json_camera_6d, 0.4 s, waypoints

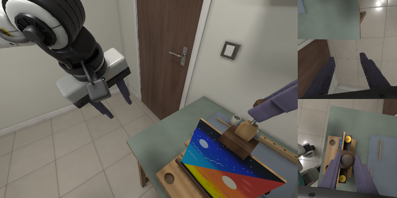R 204 17 215, -19 54 82, 82 -37 43, 29. L -91 24 371, 10 48 87, -76 60 -25, 57. Base. Head 15 40. Camera 1378, 0 -77 -64
{"right": {"position": [0.204, 0.017, 0.215], "rotation": [-0.543, -0.752, 0.373, 0.819, -0.375, 0.435], "gripper": 0.029}, "left": {"position": [-0.091, 0.024, 0.371], "rotation": [0.646, 0.633, -0.427, -0.757, 0.604, -0.250], "gripper": 0.057}, "base": [0.000, 0.000, 0.000], "head": [0.262, 0.697]}

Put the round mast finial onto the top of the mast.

{"right": {"position": [0.204, 0.019, 0.216], "rotation": [-0.539, -0.757, 0.368, 0.819, -0.370, 0.439], "gripper": 0.000}, "left": {"position": [-0.091, 0.024, 0.370], "rotation": [0.646, 0.633, -0.427, -0.757, 0.604, -0.249], "gripper": 0.057}, "base": [0.000, 0.000, 0.000], "head": [0.261, 0.697]}
